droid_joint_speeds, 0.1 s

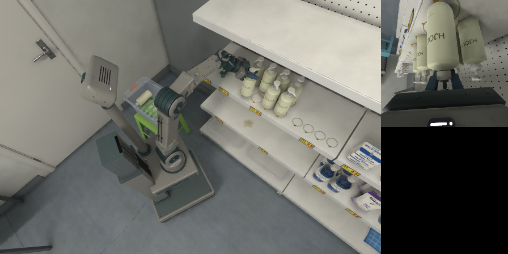R joints -10 9 14 97 -61 50 82, 635 91 1068, 75 -37 -55, 44 90 0, 28. Torso joints 328. Base. Camera 83 -446 1890, 13 45 -88, 90 -43 -9

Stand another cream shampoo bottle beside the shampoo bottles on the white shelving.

[0.29, 0.02, -0.10, 0.07, 0.16, -0.67, -0.47, 0.99, 0.000, 0.000, 0.000, 0.00]
